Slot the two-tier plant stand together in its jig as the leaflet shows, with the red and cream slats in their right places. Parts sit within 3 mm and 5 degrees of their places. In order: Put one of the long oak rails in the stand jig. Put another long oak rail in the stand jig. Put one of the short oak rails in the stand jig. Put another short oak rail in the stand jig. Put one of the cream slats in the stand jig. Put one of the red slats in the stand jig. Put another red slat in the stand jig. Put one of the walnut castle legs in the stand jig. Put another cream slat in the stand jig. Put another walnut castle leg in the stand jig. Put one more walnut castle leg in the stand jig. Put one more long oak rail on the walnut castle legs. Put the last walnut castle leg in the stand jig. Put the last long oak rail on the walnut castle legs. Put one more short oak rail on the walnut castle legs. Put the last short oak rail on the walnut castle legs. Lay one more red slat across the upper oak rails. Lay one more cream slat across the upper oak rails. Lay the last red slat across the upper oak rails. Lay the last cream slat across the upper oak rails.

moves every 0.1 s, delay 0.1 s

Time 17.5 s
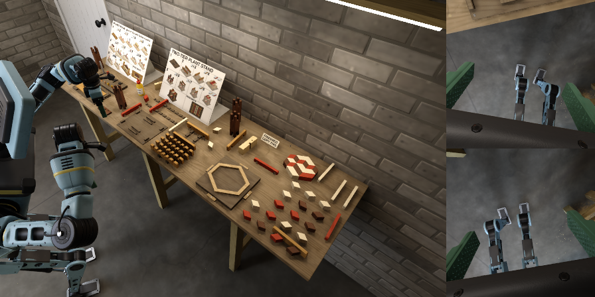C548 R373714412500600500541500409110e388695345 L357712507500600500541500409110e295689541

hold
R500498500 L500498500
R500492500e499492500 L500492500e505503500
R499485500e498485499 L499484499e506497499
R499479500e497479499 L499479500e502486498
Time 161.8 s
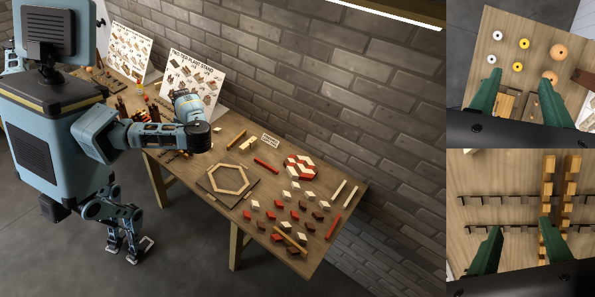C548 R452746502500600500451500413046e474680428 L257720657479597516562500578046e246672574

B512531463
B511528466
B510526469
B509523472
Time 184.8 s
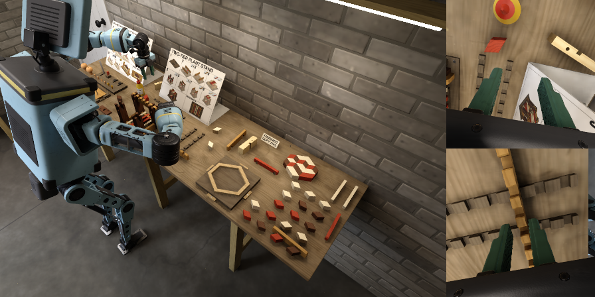C548 R436754492500600500434500425022e448683417 L389733606500600500566500575046e312677606

R499480499
R500489500
hold
hold
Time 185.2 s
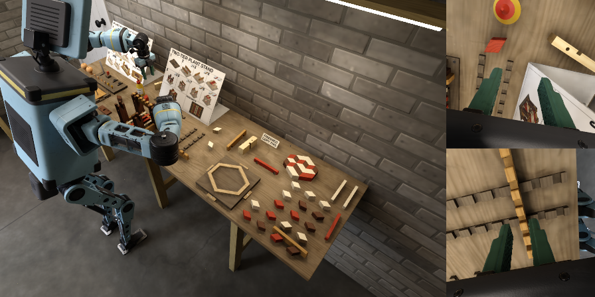C548 R436746492500600500434500425022e447681416 L389733606500600500566500575046e312677606

hold
R493506506
R487513511e506500518
R487520511500499500500e506503519
R491525509e505505515
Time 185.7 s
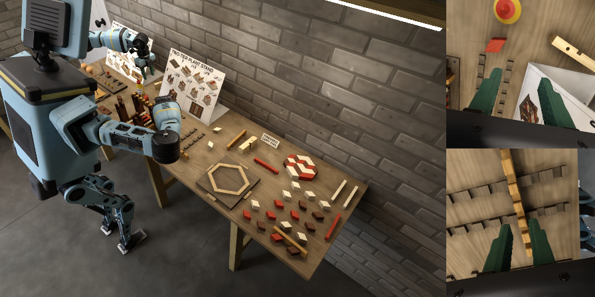C548 R433749494500600500434500425022e449681419 L389733606500600500566500575046e312677606

R494527504
R498523501
R499519499
R500515499
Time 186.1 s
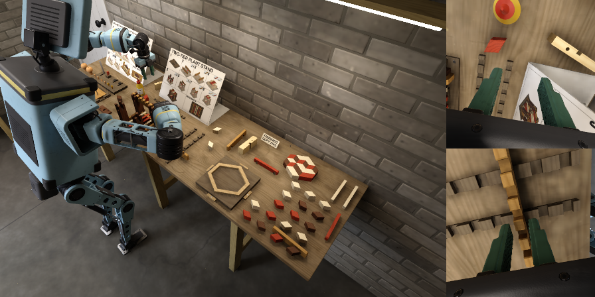C548 R431760496500600500434500425022e450684424 L389733606500600500566500575046e312677606

R500508500
hold
R500500500
hold
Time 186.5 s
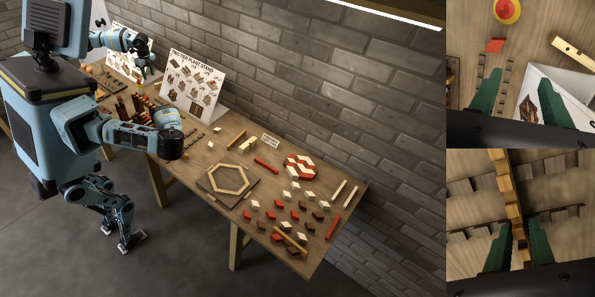C548 R431763496500600500434500425022e450685425 L389733606500600500566500575046e312677606

hold
R501500500
R502499500
R502499500500501500500
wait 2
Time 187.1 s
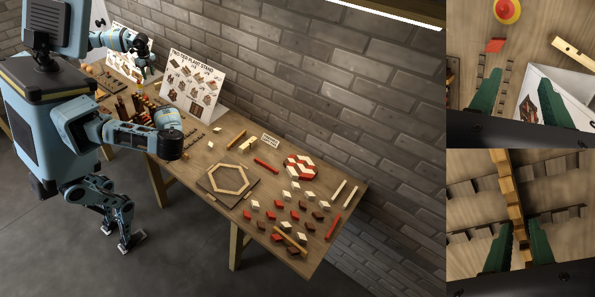C548 R431763496500600500434500425022e450685425 L389733606500600500566500575046e312677606

R500500500500500500478
hold
hold
hold
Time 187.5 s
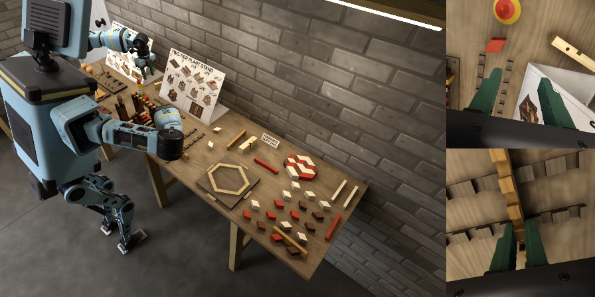C548 R431763496500600500434500425011e450685425 L389733606500600500566500575046e312677606

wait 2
R500487501
R500472501
R500459502
R499453502
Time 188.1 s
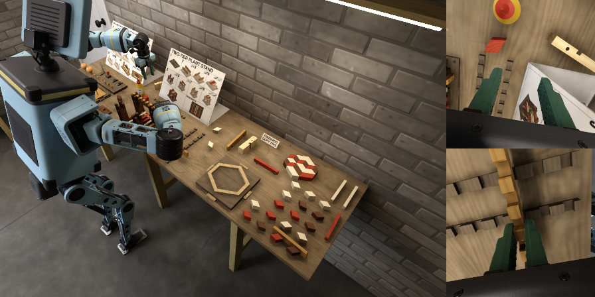C548 R431755496500600500434500425011e450684424 L389733606500600500566500575046e312677606

R497449507e501481504
R493449512e503480513
R484454521499499500500e506481526
R475461527e506480539
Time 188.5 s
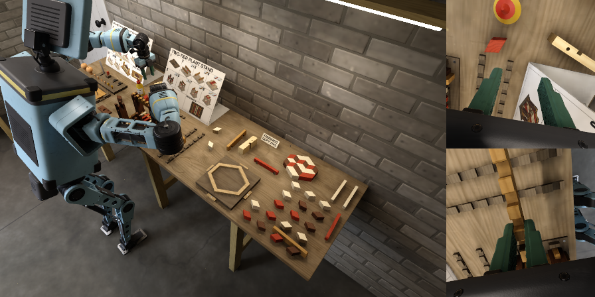C548 R429734500500600500434500425011e450676425 L389733606500600500566500575046e312677606

R467470531e505479547
R463478533e502481552
R459485532500500500500e499484554
R456489531e495485555
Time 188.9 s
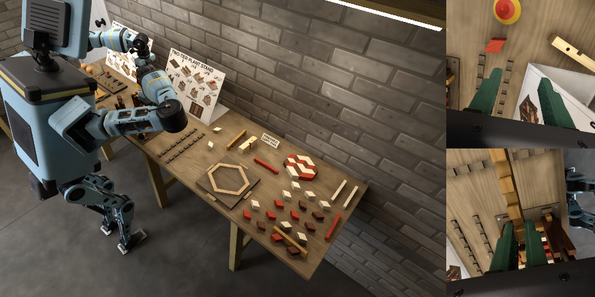C548 R414722514500600499434500425011e452668444 L389734606500600500566500575046e312677606

R453493528500500500500e491486555
R451494526
R450494524
R450497521
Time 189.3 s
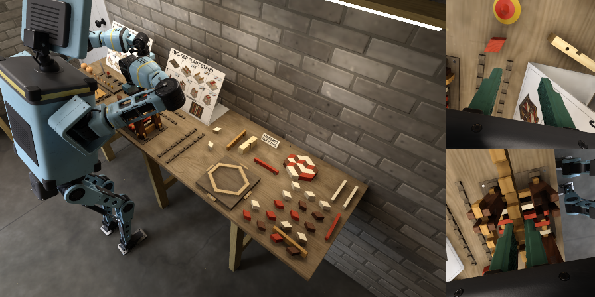C548 R394719525501600499434500425011e448662468 L389733606500600500566500575046e312677606

R454500516
R460504512e479494537
R471510507e483497527
R482513504
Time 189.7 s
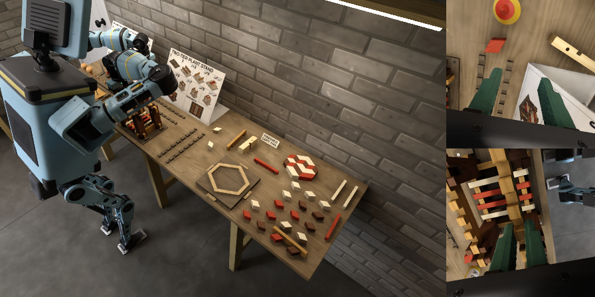C548 R375719532501600499434500425011e439659487 L389733606500600500566500575046e312677606

R491509502
hold
hold
hold
R501504500
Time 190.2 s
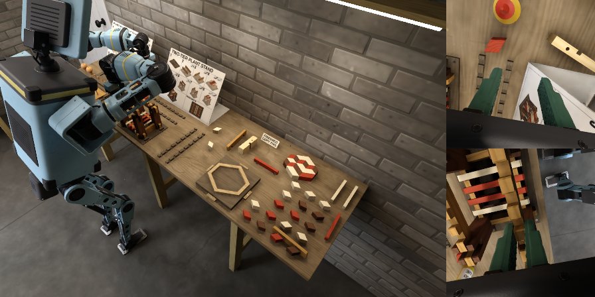C548 R372722532500600499434500425011e437659492 L389733606500600500566500575046e312677606

R501507500
R500506500
hold
hold
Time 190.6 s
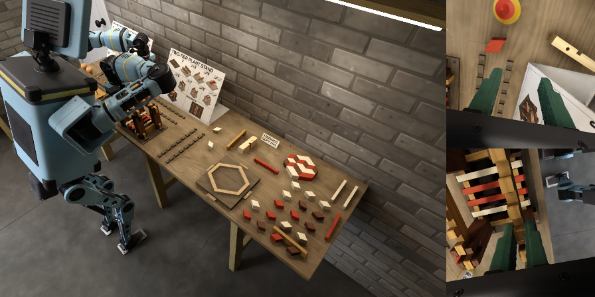C548 R372724533500600499434500425011e437661493 L389733606500600500566500575046e312677606

hold
R499502499
R499504499
R499508499
R499510499
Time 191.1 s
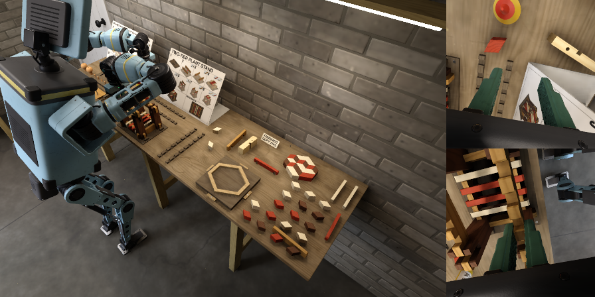C548 R372725532500600499434500425011e437661493 L389733606500600500566500575046e312677606

R500507499
hold
R500500500
hold
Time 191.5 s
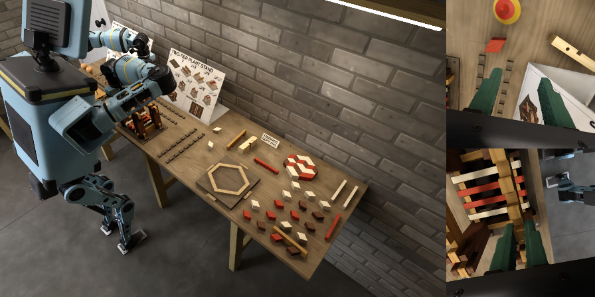C548 R371728532500600499434500425011e437663493 L389733606500600500566500575046e312677606

R500501500
R500507501
R500513501
R500516500
R500516500
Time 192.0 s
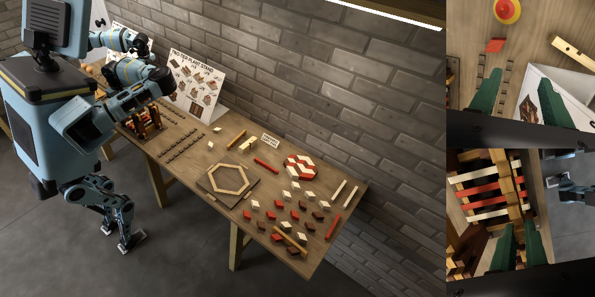C548 R371732532500600499434500425011e437664494 L389733606500600500566500575046e312677606

R500511500
hold
hold
hold
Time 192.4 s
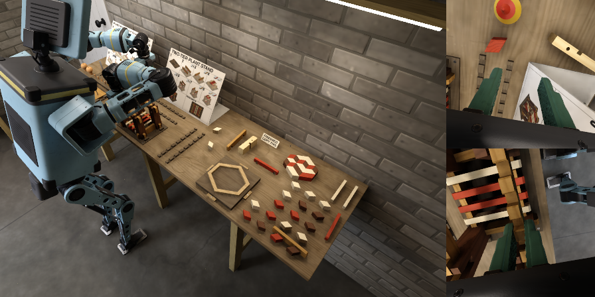C548 R371734532501600500434500425012e437666495 L389733606500600500566500575046e312677606

R500504500500500500514
R500503500500500500510
hold
R500496500
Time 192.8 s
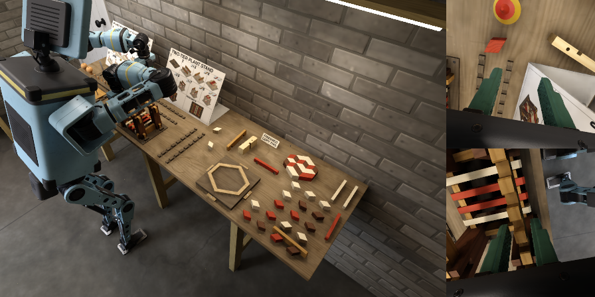C548 R371735532501600499434500425022e437667495 L389734606500600500566500575046e312677606

R500486500
R502477499
R516475495
R531478489
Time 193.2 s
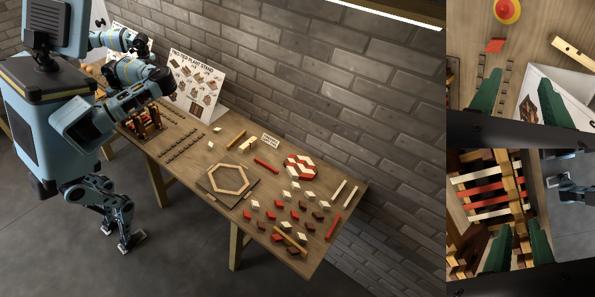C548 R372729532501600500434500424022e437664493 L389733606500600500566500575046e312677606

R543484485e521492456
R548490484e520498453
R549496483e519505451
R548500482
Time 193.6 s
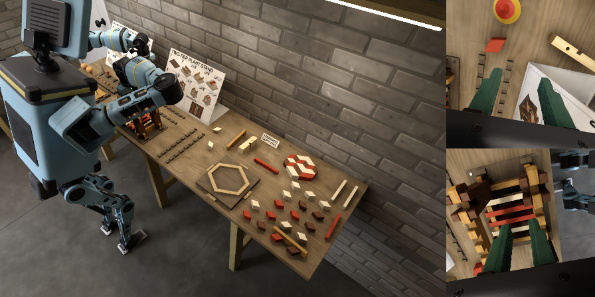C548 R391723526500600500434500425022e446661476 L389733606500600500566500575046e312677606

R549502482
R551504483
R550506484
R548508484499499499500e503508461
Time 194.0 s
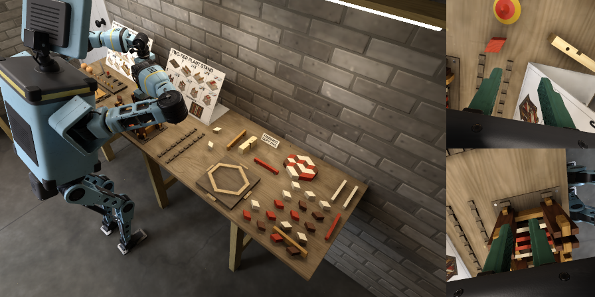C548 R412724518500600500434500425022e452666455 L389733606500600500566500575046e312677606

R549510485500497499500
R550511486500496499500
R551513488500494500500
R551513490500493500500
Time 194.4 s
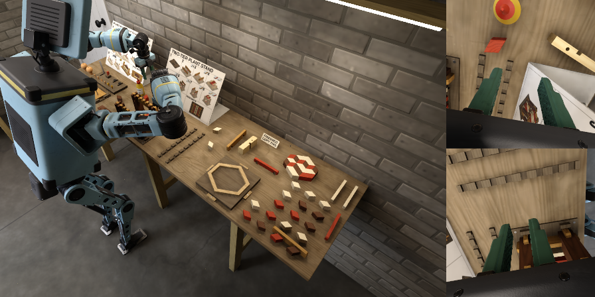C548 R434728512501600499438500422022e452671439 L389733606500600500566500575046e312677606

R551515490500493499500
R550517490500493499500e498506487
R548518489500492500500e499506492
R547518489500492500500e499506494
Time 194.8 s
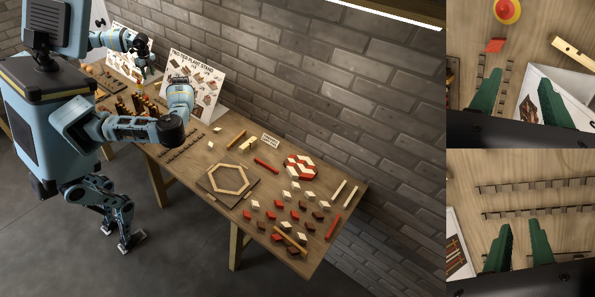C548 R455735508500600499447500415022e452675431 L389733606500600500566500575046e312677606

R544519490500493500500e500507498
R541515493501494499500e500504500
R532518494500495499500
R524515496500495499500
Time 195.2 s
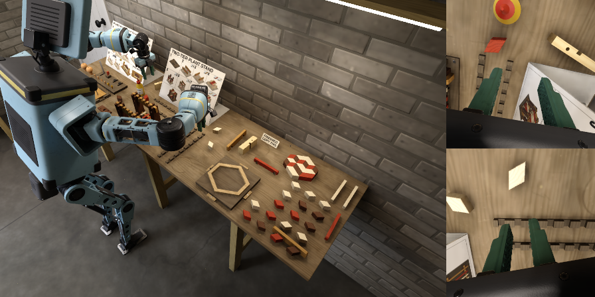C548 R474742503500600500455500410022e452678430 L389734606500600500566500575046e312677606

R513509498
hold
hold
hold
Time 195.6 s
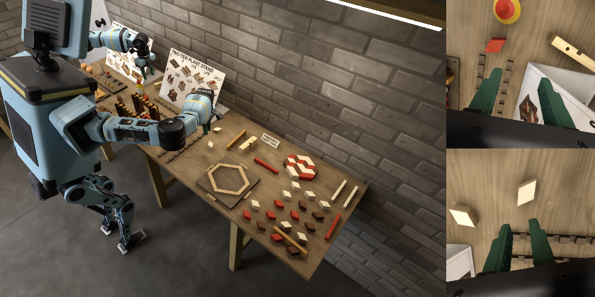C548 R478746503501600500459500409022e452679431 L389733606500600500566500575046e312677606

hold
B500498499
B501496498
B501493497
B501489496
